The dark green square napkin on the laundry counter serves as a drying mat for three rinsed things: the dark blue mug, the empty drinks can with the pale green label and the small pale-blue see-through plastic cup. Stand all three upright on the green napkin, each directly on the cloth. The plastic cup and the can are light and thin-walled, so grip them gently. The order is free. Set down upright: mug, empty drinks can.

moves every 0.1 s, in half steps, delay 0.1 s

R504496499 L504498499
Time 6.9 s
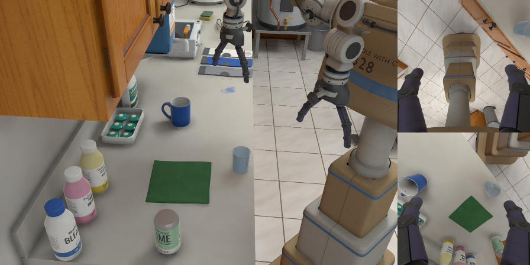C535 R523637530499600500563500422126t500426646i500574647e543549578 L580642455499600500438499578126t500575646i500426647e614565416

R502496499
R496498501497500503500
R484498503492502509500
R472498504487504512500
R462498505482504518500
R453500503477506521500e510544549
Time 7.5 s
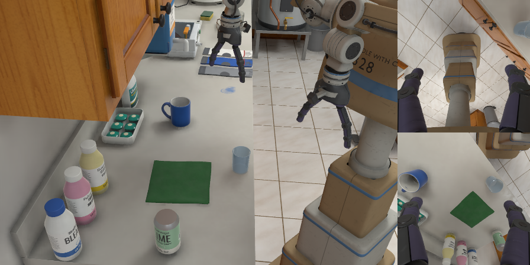C535 R519637530495600495562499421126t500426646i500574647e544552582 L580642455500600500438499578126t500575646i500426647e614565416

R444504500474506526500
R440506495473504529500
R437510485474502531500
R436512473474502533500
R439514455474500533500e484608515
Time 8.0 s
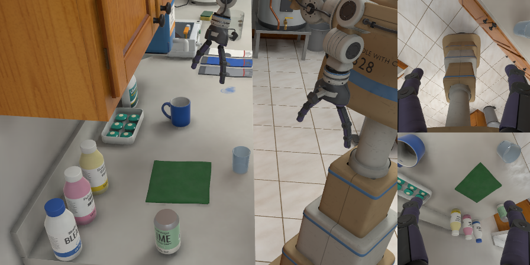C535 R501639529470591471560494420126t500426646i500574647e545574597 L580642455499600500438499578126t500575646i500426647e614565416

R444514431474498533500e471622494
R449516402473498529500e459626468
R455518374473498520500e449614440
R464516348472498512500e443596410
R476516332474496505500e444574393
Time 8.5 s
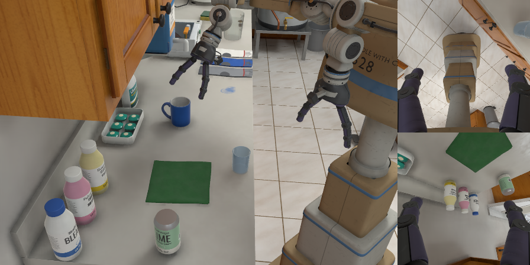C535 R486644505453573451563489423126t500426646i500574647e534603586 L579642455499600500438500578126t500575646i500426647e614565416

R490516322480496502500e448556378
R502508322486494502500e453532368
R513500332492494507500e464512369
R519490342498494513500e473494370
R520480363501492518500e484480380
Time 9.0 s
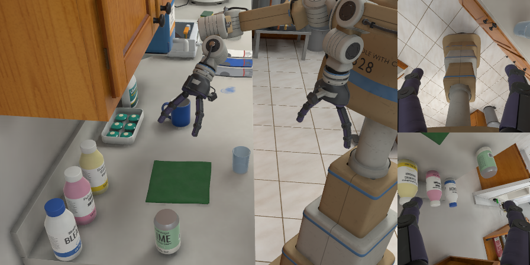C535 R484647460454565440567481429126t500426646i500574647e523610553 L579642455500600500438500578126t500575646i500426647e614565416

R520472377504492520500e490468388
R517470401504496522500e497464405
R514468421504498520500e502468422
R512472442503498518500e504474443
R511476459502498514500e506480457
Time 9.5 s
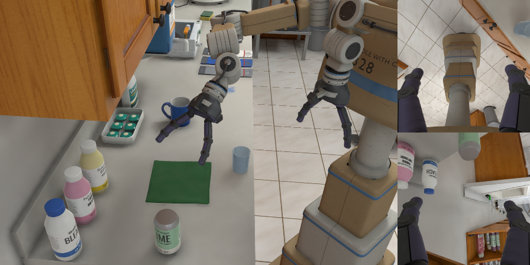C535 R487641433447559440573496432126t500426646i500574647e522602530 L580642455500600500438500578126t500575646i500426647e614564416

R506486479 L504498501
R505490490501500504500
hold
hold
hold
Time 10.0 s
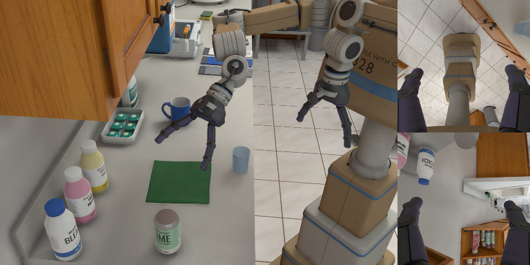C535 R487638429444557440573501432126t500426646i500574647e522600527 L580642455500600500438500578126t500575646i500426647e614565416

hold
hold
R507494502
R509494502
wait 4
R504504501e502516499 L504506501e500508500
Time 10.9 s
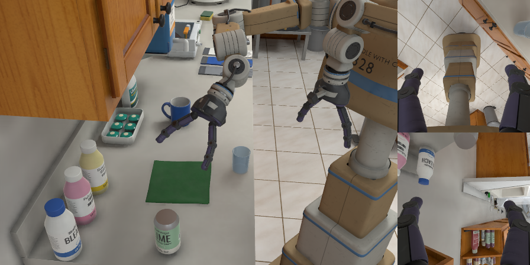C535 R488638429444557440573501432126t500426646i500574647e522600527 L580642455500600500438500578126t500575646i500426647e614565416

R504516501e504538499 L504518501e500520500
R504532501e504556499 L504532499e500536500
R504542499e504566499 L504542499e500546500
R502552499e504570499 L504552499e498552499
R502550499e504566499 L504550501e498550499
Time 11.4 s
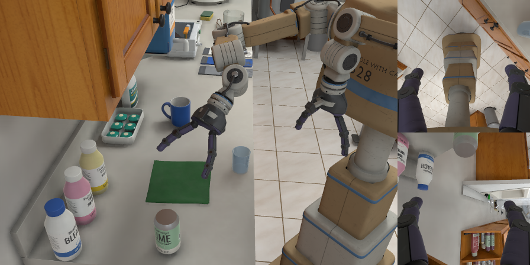C535 R488648429444557440574501432126t500426646i500574647e523614527 L580652455500600500438500578126t500575646i500426647e614574416

R504542501e504558499 L504544501e498546501
R504538501e502554499 L504540501e500544500
R504538501e501554498 L504540499e500544500
R504542499e503556497 L504544499e499546498
R506540498e503552497 L504540499e499544498
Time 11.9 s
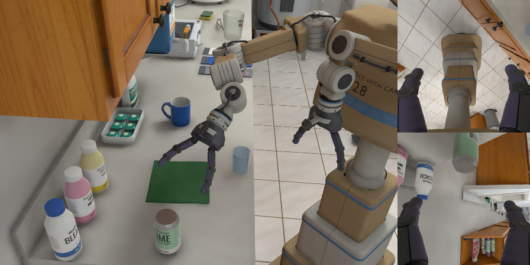C535 R488660429444557440573501432126t500426646i500574647e524629527 L580664455500600500438500578126t500575646i500426647e613586416

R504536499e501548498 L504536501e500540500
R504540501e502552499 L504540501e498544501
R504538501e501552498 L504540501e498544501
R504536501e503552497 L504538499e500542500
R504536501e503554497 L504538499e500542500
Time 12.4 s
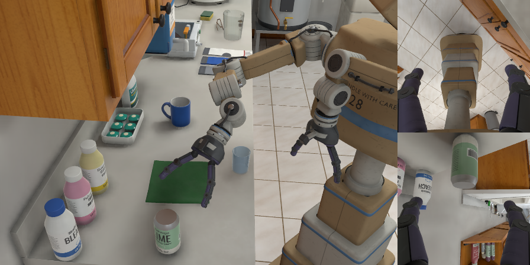C535 R488671429444557440573501432126t500426646i500574647e524642526 L580675455500600500438500578126t500575646i500426647e613597416

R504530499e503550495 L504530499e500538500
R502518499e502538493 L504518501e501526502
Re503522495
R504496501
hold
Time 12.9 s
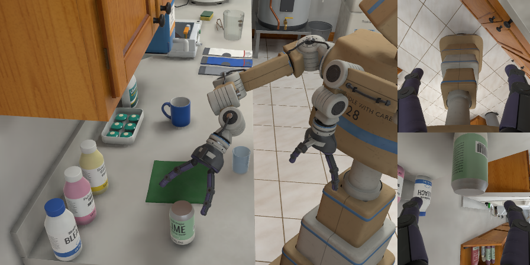C535 R488676429444557440573501432126t500426646i500574647e525650526 L580679455499600500438499578126t500575646i500426647e613602416

hold
hold
R503504497t500508500i500492500
R504512491t500512500i500488500
R502520487t500511500i500489500
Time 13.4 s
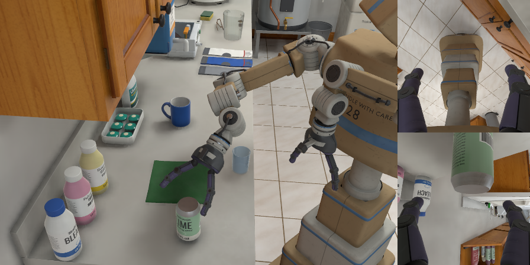C535 R488677428444557440573501432123t500430647i500570647e525650525 L580680455500600500438500578126t500575646i500426647e613602416

R502522487t500509499i500490499
R503528489t500507500i500489500
R503530489i500496500
R501532489t500506500i500495500
R500532492t500496500i500497500
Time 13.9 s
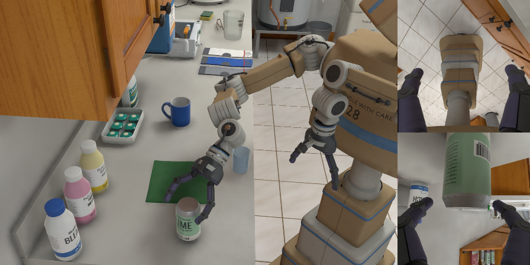C535 R487685424444557440573501432095t500444646i500555647e526654524 L580680455500600500438500578126t500575646i500426647e613602416

R500530494t500500501i500490500
R501528496t500502500i500498500
R501524498t500506500
R504518499t500504499i500499500
R504508501i500502500
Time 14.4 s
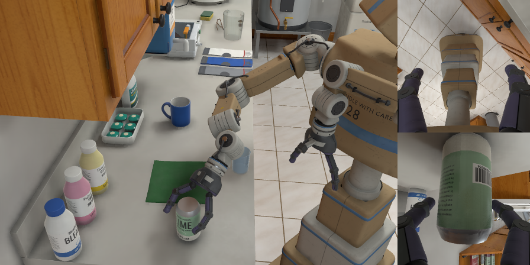C535 R487692423444557440573501432087t500447646i500550647e527656524 L580680455500600500438500578126t500575646i500426647e613602416

hold
hold
hold
R507496504
R514496511
R519496515
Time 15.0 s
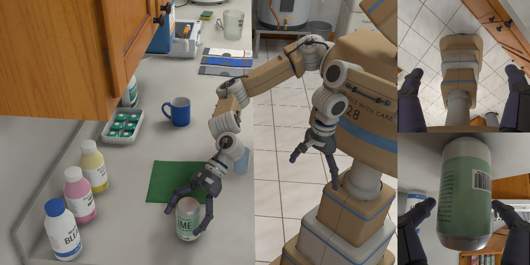C535 R487693424444557440573501432088t500447646i500552647e527657525 L580680455500600500438500578126t500575646i500426647e613602416

R520494517
R519494515
R516494512
R510496507
hold
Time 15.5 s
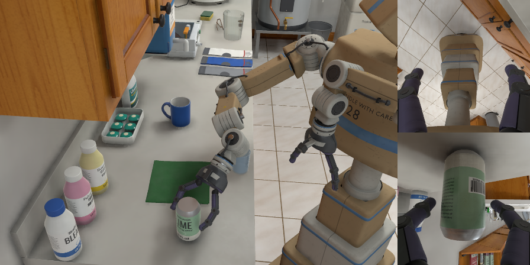C535 R491692428444557440573501432088t500447646i500552647e527658529 L580680455500600500438500578126t500575646i500426647e613602416

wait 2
Rt500505500i500496500
hold
Ri500496500
Rt500502500i500496500
Rt500502500i500496500
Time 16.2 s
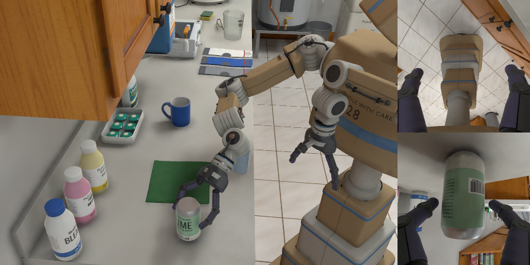C535 R491693428444557440573501432076t500453646i500546647e527658529 L580680455500600500438500578126t500575646i500426647e613602416

Rt500497500i500496500
Ri500495500
Ri500495500
Ri500495500
Ri500495500
Ri500495500
Ri500495500
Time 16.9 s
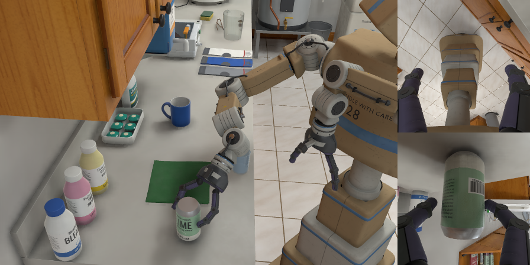C535 R491693428444557440573501432073t500449646i500539647e527658529 L580680455500600500438500578126t500575646i500426647e613602416

Ri500495500
Ri500495500
Ri500495500
Ri500495500
Ri500495500
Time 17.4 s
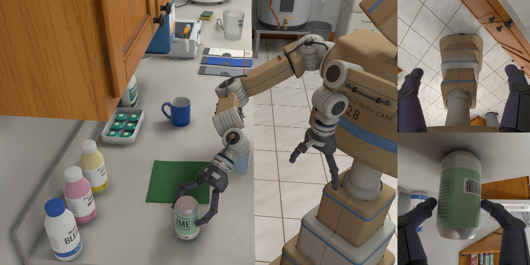C535 R491693428444557440573501432067t500449646i500533647e527658529 L580680455500600500438500578126t500575646i500426647e613602416

Ri500494500
Ri500494500
Rt500503500i500498499
Rt500508500i500495498
hold
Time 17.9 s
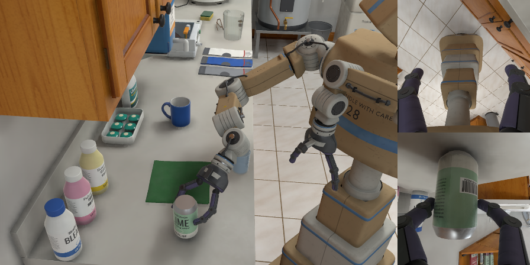C535 R491693428444557440573501432063t500449646i500528647e527658529 L580680455500600500438500578126t500575646i500426647e613602416

Ri500493498
hold
Ri500493499
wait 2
R502486501
R503476503
R504472505
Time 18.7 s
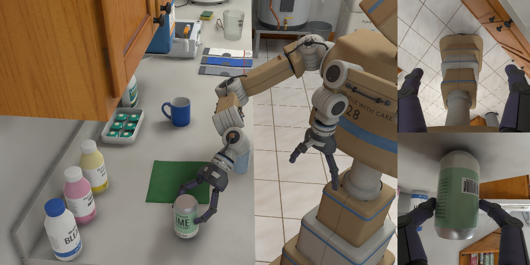C535 R491691428444557440573501432061t500452646i500529647e527658529 L580680455500600500438500578126t500575646i500426647e613602416

R503470510
R502474514500498500500
R504478520
R504484528500498500500
R504482536500498500500
